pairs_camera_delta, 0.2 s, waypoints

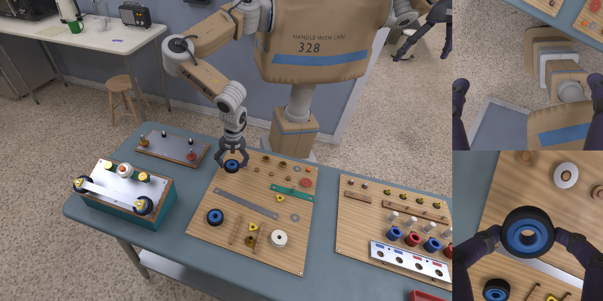R 21 55 917, 0 71 71, 100 -1 1, 52, tips 0 -34 146, 0 34 146. L 574 -279 717, 0 70 71, -99 8 -8, 126, tips 0 75 146, 0 -74 147. Base. Camera 1653, 0 -70 -71

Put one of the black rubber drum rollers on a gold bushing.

R: position x=-23 y=-28 z=-2 rotation rx=+0.4 ry=+2.0 rz=+2.0 grip=-15 thumb thumb_x=+0 thumb_y=+14 thumb_z=-3 index index_x=+0 index_y=-21 index_z=-5 | L: position x=+0 y=+0 z=+0 rotation rx=-0.1 ry=+0.0 rz=+0.0 | base forward=+0 left=+0 turn_left=+0.0
